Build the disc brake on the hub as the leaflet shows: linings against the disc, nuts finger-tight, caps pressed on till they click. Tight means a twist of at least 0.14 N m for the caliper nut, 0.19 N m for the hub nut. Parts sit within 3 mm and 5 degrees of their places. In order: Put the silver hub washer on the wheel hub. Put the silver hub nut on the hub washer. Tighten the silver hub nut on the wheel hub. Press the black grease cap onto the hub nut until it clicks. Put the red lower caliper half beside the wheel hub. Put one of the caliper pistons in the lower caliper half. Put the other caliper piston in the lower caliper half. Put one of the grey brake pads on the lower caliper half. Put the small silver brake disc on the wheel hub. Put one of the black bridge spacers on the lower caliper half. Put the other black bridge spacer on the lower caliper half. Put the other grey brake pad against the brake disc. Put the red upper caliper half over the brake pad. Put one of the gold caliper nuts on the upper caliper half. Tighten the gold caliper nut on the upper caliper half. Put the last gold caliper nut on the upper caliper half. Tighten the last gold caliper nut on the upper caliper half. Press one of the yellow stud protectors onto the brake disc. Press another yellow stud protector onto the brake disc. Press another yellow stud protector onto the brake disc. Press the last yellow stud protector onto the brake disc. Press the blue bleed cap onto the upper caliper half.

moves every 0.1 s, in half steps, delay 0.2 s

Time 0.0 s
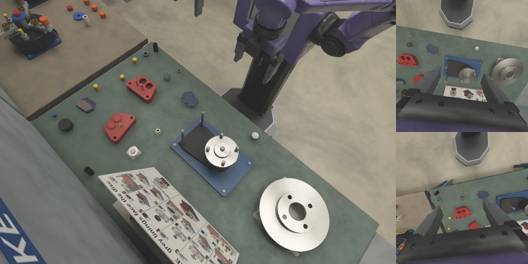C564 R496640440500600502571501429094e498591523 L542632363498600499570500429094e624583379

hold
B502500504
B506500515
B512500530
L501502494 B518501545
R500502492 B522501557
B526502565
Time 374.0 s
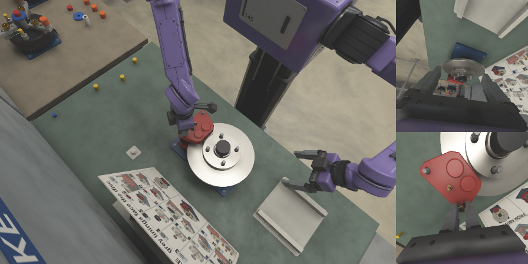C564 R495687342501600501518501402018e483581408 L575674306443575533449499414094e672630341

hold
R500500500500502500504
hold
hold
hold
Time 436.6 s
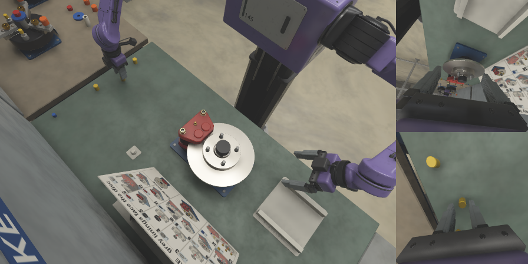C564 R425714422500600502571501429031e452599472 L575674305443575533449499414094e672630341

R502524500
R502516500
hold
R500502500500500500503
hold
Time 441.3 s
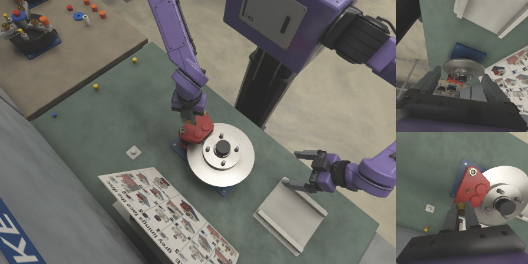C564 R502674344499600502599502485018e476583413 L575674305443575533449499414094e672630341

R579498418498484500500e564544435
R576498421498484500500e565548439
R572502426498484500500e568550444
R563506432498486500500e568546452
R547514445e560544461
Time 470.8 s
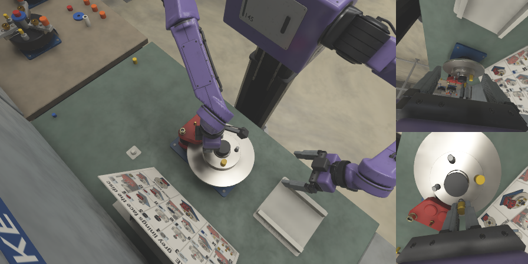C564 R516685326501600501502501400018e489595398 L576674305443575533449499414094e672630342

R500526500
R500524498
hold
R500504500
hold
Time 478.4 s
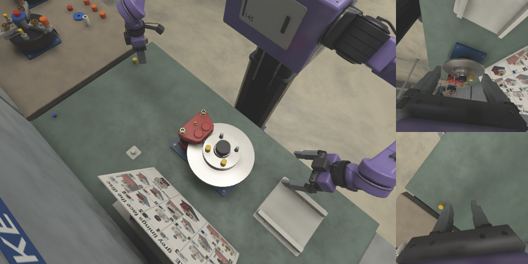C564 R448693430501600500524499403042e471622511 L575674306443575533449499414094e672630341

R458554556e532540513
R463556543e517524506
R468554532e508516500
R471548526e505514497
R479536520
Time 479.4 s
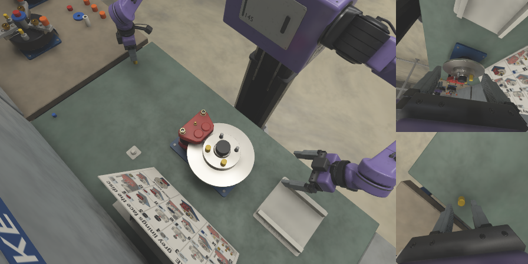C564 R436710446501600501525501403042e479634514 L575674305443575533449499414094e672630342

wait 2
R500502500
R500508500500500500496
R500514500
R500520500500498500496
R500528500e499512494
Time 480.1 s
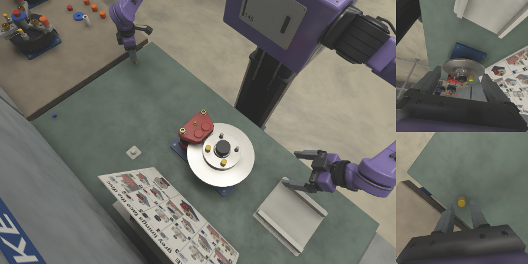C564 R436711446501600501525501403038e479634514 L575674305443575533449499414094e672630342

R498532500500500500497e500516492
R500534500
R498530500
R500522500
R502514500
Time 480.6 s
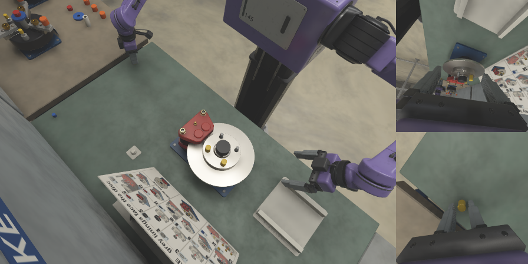C564 R436717446501600502525501403031e478637513 L575674305443575533449499414094e672630342

hold
hold
R500502502
R500500500500500500469
hold
R500500500
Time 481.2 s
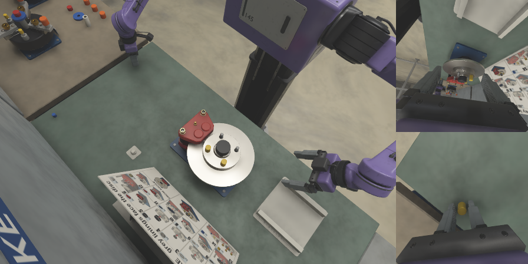C564 R436719446501600501525501403031e478637512 L575674305443575533449499414094e672630342

hold
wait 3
Re488480499
Re478464497
R500498500e472454496
R498494500e476454497
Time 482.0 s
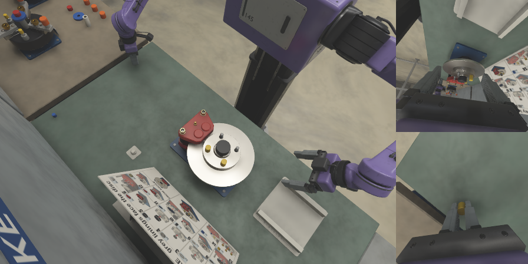C564 R436719446501600502525501403018e477635512 L576674306443575533449499414094e672630342

R500484498e480458497
R501472494e486460499
R507460487e490466500
R518448475500502500500e492472500
R532442460e489472495
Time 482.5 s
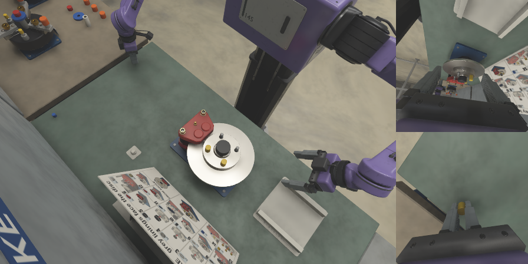C564 R436715446501600501525501403018e473626512 L575674306443575533449499414094e672631342

R546440445500504500500e472450481
R555440431500504500500e450412458
R562442426500506500500e441386437
R563444424500506498500e444384423
R563446424500506498500e455398420
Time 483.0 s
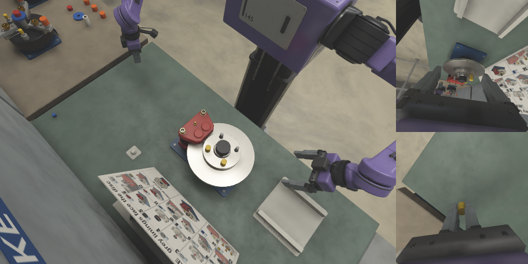C564 R445703434500600501523501403018e466613507 L575674306443575533449499414094e672631342

R565448423498506498500e464414418
R565448423498506498500e470426417
R565448421498506498500e477432415
R564446420498506498500e483438414
R564444418500506500500e489440413
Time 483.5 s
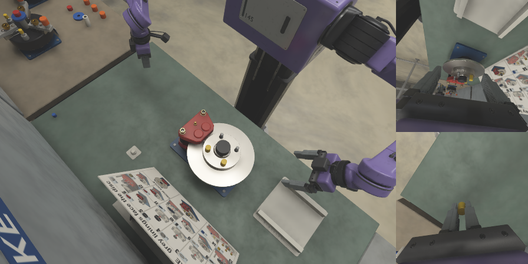C564 R458692418501600502518502402018e458594489 L575674306443575533449499414094e672630341

R564442418498506500500
R565444421500506500500
R563448422498506500500
R565452421498506500500e510454412
R570462418498506498500e513462409
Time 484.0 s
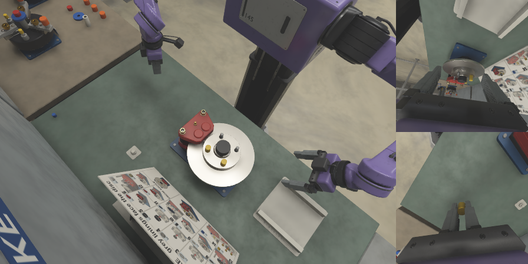C564 R471680401500600502514502401018e457581470 L575674305443575533449499414094e672631341

R575470417498506498500e519468402
R579482416e522474394
R581492414498504500500e527482391
R583498415498504500500e531490390
R583500415498504500500e537494394
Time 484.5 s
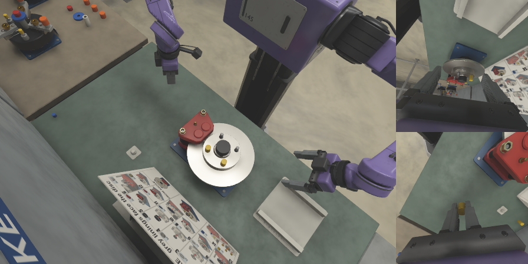C564 R487675384501600502511502401018e461574449 L575674305443575533449499414094e672630341

R581498416498504500500e541498401
R580498418498504500500e546502406
R581496416498504500500e550504409
R583498416498504500500e553510412
R582496412498504500500e557514415
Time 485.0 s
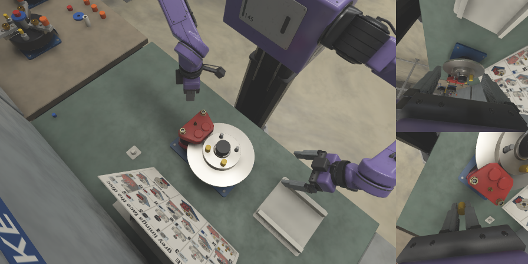C564 R504675367501600502508502400018e470574428 L575674305443575533449499414094e672631341

R580496412498504500500e560518419
R577494413498504500500e562520426
R579492414498504500500e563522430
R577494413498504500500e567526433
R577496415498504500500e566534437
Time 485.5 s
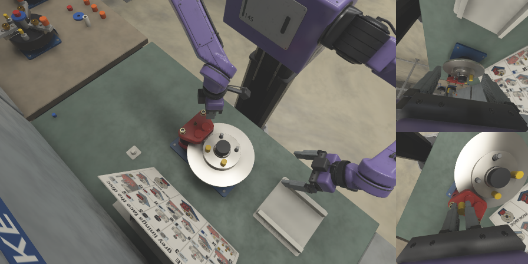C564 R521674349501600502505502400018e482577411 L575674305443575533449499414094e672631341

R574500421498504500500e561542442
R568506429498504500500e557542449
R555512441e551538458
R541518454e545534467
R528524466e534532475
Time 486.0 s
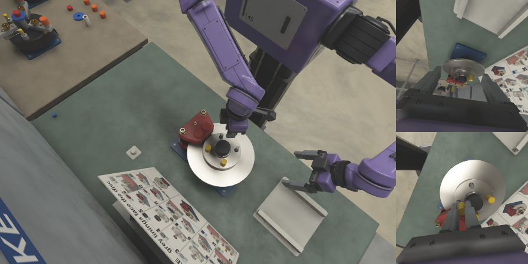C564 R536675333501600503502503400018e495586399 L576674305443575533449499414094e672630342

R518528473e525530481
R513528480
R512526484
R509520490
R506514493
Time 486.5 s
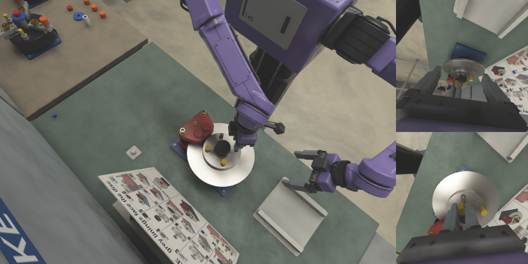C564 R541680328501600502502502400018e501592394 L575674305443575533449499414094e672630342

hold
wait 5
R500500502
R500504502
R500508502
R500512502
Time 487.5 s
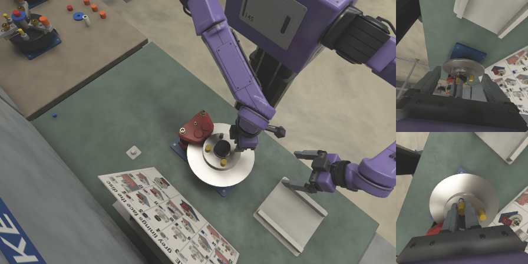C564 R542682327501600502502502400018e502593393 L576674305443575533449499414094e672630342

R500514502
R500516502e494512499
R500518502e492518498
R500518502e490522498
R500518500e490522498
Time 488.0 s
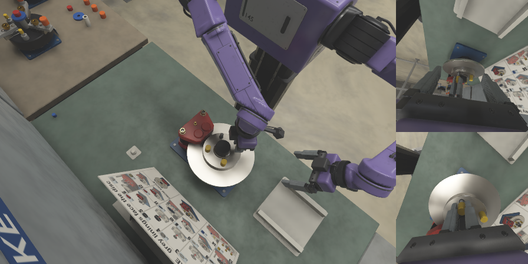C564 R541685327501600502502502400018e502595393 L576674305443575533449499414094e672630342

R500512498e494516499
R500508500
hold
hold
hold
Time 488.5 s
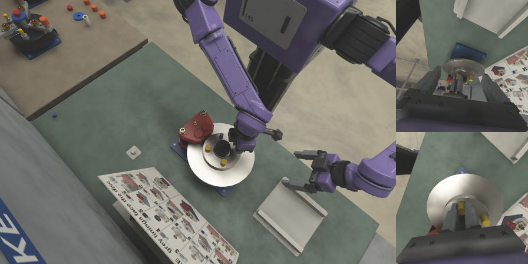C564 R541688327501600502502502400018e501598393 L575674305443575533449499414094e672630342

hold
R500502500
hold
R500504500
R500504500
R500506500
R500508500
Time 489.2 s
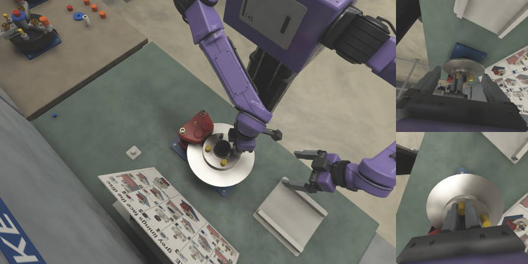C564 R541688327501600502502502400018e501599393 L576674305443575533449499414094e672630342

R500510500
R498512500
R498510500
R498512500
R498514500
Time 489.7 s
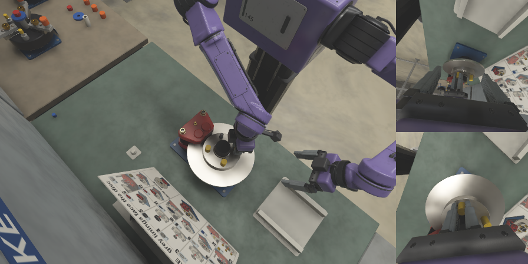C564 R541690327501600501502501400018e501600392 L576674306443575533449499414094e672630341

R500516500500500500500
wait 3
R500518500
R500522500
hold
hold
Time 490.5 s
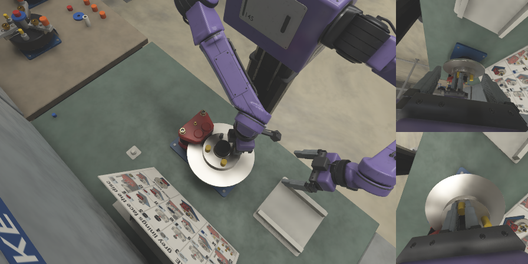C564 R541690327501600501502501400018e501600392 L576674306443575533449499414094e672630342

hold
R500518500
R500514500
R500510500
R500508500500500500515
R500506500500500500514
hold
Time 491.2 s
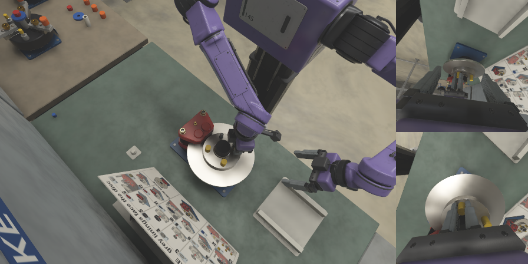C564 R541690327501600501502501400021e501600392 L576674306443575533449499414094e672631342

hold
R500496502
R500490502
R500482500
R498470500500500500505e493486505
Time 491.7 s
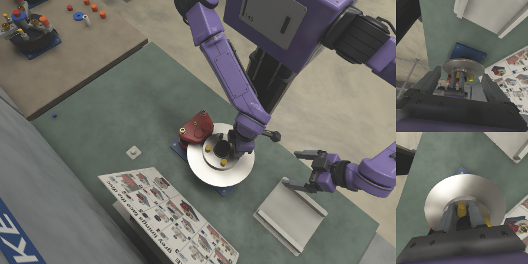C564 R541690328501600501502501400032e501599392 L576674306443575533449499414094e672630342

R500462500500500500504e492484506
R500462502
R500470502
R500482502
hold
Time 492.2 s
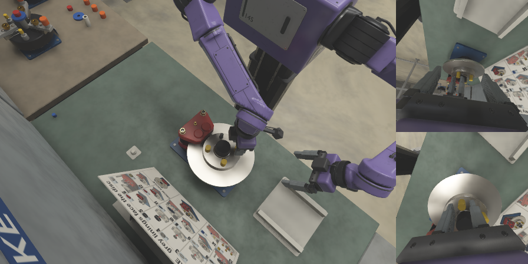C564 R541684327501600501502501400036e500596394 L575674305443575533449499414094e672631342

hold
hold
R500500500
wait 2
R495492503500498500500
R488484506500494502504
R476470513499488504500
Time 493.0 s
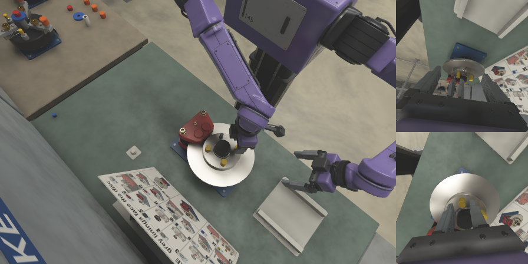C564 R541682328501600501502501400036e500595394 L576674305443575533449499414094e672631342

R464462523499480506500
R445460533498472508500e450464530
R427466541498464510500e438466539
R413476548497460512500e428470547
R406486552497458512500e426474555
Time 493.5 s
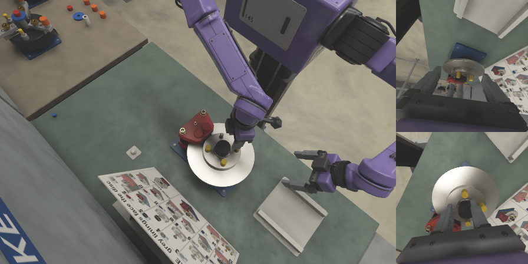C564 R535676332498600500514500401040e492588399 L576674305443575533449499414094e672631342

R403492554495456511500e423480560
R402496553495456511504e424486565
R400498553495456511500e425490569
R399500555495456511500e428494574
R400502553495456511500e431500578
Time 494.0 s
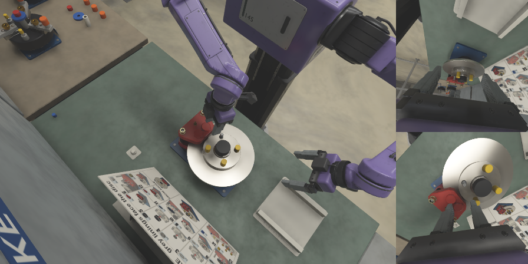C564 R515673343490599494544499410044e476584412 L576674305443575533449499414094e672631342

R402504551495456511500e432508583
R401510545495456511500e436518582
R403518539494456509500e440526583
R405526529492456506503e447536580
R406532524492456506500e451544577
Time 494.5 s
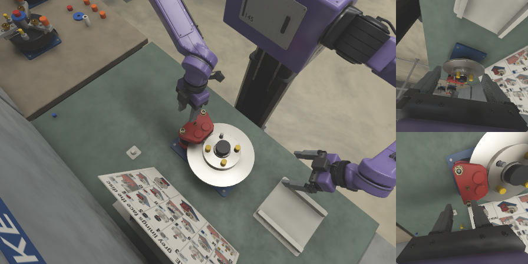C564 R494674354486598486570500429044e462586429 L576674305443575533449499414094e672630342

R407536520492456506500e456548574
R408538518490456506495e463548573
R408540518490456506500e469550571
R408540516490456506500e476548568
R414536515492460506500e482544560
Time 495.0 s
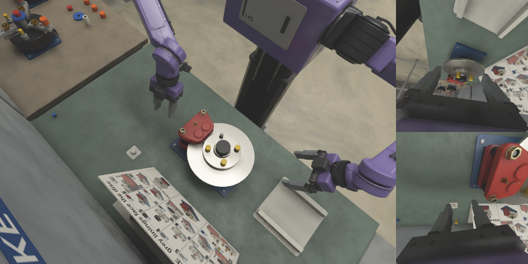C564 R474681359488596476589500455042e453596445 L575674305443575533449499414094e672630342

R423530515493466505500
R442520511495474503500
R463512508496482501500
R481506504498490502500
hold
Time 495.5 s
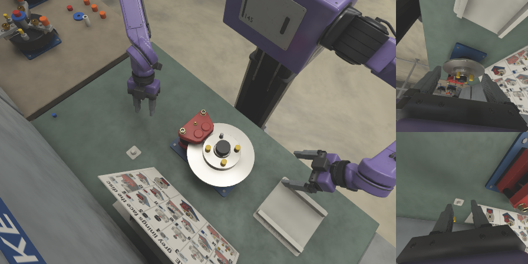C564 R458688362492595469598501479042e451603455 L575674306443575533449499414094e672631342

hold
R500500500
hold
hold
B504500500
B515500500
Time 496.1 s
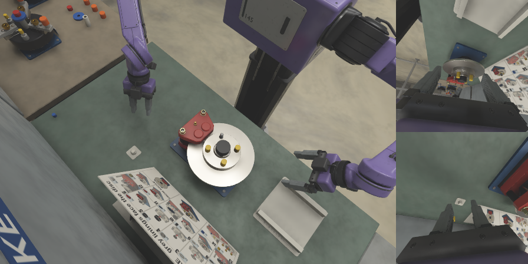C564 R457689362493594468598501482042e451603456 L575674305443575533449499414094e672631342

B531500499
B544500498
B552500497
B554500498
B550500498
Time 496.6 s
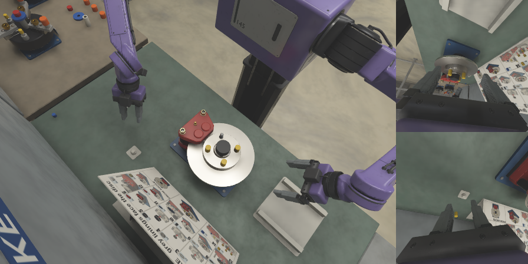C564 R444689350493594468598501482042e438603443 L563674293443575533449499414094e659631329

B539500499
B525500499
hold
hold
hold
